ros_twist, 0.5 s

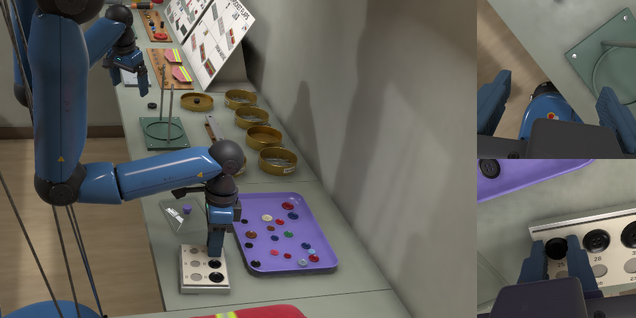R 372 -260 37, 0 0 -100, -28 -96 0, 24. L 353 408 121, 21 15 -97, 57 -82 0, 94. Base. Camera -87 -1219 870, 39 77 -50, 91 -39 12

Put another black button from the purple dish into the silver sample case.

right_twist: {linear: {x: -0.001, y: -0.002, z: -0.002}, angular: {x: 0.00, y: 0.00, z: 0.00}}
right_gripper: {position: 0.039}
left_twist: {linear: {x: 0.000, y: 0.000, z: 0.000}, angular: {x: 0.00, y: 0.00, z: 0.00}}
left_gripper: {position: 0.094}
cmd_vel: {linear: {x: 0.000, y: 0.000}, angular: {z: 0.000}}
